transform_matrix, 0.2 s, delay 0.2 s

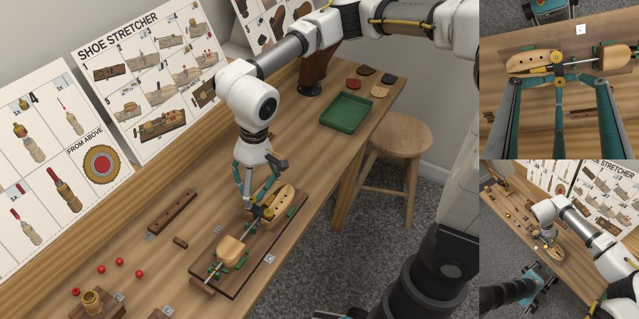R 424 -23 80, 0 0 -100, 69 72 0, 19, tips 0 -15 199, 15 8 199, -13 8 199. Base. Camera 125 551 835, 36 -62 -69, -87 -50 0
matrix: -0.719 0.695 0.001 0.424 0.695 0.719 0.001 -0.023 0.001 0.001 -1.000 0.080; gripper: 0.019; thumb: 0.000 -0.015 0.199; index: 0.015 0.008 0.199; middle: -0.013 0.008 0.199
base: 0.000 0.000 0.000

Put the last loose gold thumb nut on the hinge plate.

matrix: -0.718 0.696 0.002 0.424 0.697 0.718 0.002 -0.022 0.001 0.003 -1.000 0.077; gripper: 0.003; thumb: 0.001 -0.001 0.195; index: -0.005 -0.005 0.190; middle: 0.002 -0.001 0.193
